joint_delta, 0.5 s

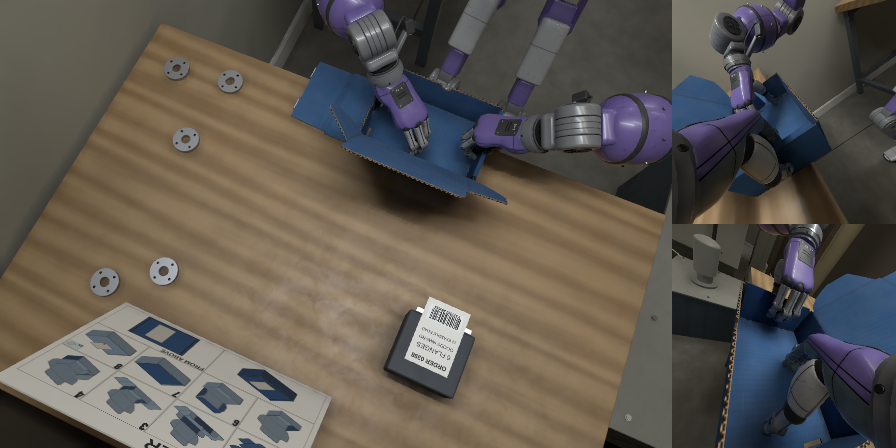R joints 66 43 -44 114 68 -69 -14, 457 -82 817, -3 4 -100, 43 90 2, 81, tips 15 -3 124, 21 93 126, 4 94 125, -13 94 122. L joints 75 44 -50 113 82 -74 -32, 436 76 841, 0 0 -100, -8 100 0, 7, tips 15 -39 122, 20 -61 124, 5 -61 123, -12 -62 120. Torso joints 368. Base. Camera 963 47 1792, -25 -15 -96, -49 87 -1

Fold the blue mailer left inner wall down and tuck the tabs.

R486502500490504517484484t500505501i500499500m500500501r500500500 L501498499497500500499493t502483493i500515495m500505498r500500500 B500500500
